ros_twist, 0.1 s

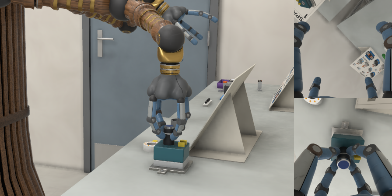R 755 -391 956, 0 0 -100, 75 -66 0, 29, tips 0 -23 178, 25 0 179, 0 25 179, -24 1 178. L 707 302 1188, 77 7 -64, -64 -3 -77, 195, tips 0 110 179, 110 0 179, 0 -110 179, -110 0 179. Camera 1080 -1786 1341, -27 94 -19, 96 28 2

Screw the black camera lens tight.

right_twist: {linear: {x: 0.000, y: -0.001, z: 0.000}, angular: {x: 0.00, y: 0.00, z: 0.00}}
right_gripper: {position: 0.032}
right_thumb: {thumb_x: 0.000, thumb_y: -0.018, thumb_z: 0.002}
right_index: {index_x: 0.023, index_y: -0.010, index_z: 0.004}
right_middle: {middle_x: 0.012, middle_y: 0.030, middle_z: 0.005}
right_ring: {ring_x: -0.016, ring_y: 0.004, ring_z: 0.003}
left_twist: {linear: {x: 0.000, y: -0.001, z: 0.000}, angular: {x: 0.00, y: 0.00, z: 0.00}}
left_gripper: {position: 0.195}
left_thumb: {thumb_x: 0.000, thumb_y: 0.000, thumb_z: 0.000}
left_index: {index_x: 0.000, index_y: 0.000, index_z: 0.000}
left_middle: {middle_x: 0.000, middle_y: 0.000, middle_z: 0.000}
left_ring: {ring_x: 0.000, ring_y: 0.000, ring_z: 0.000}
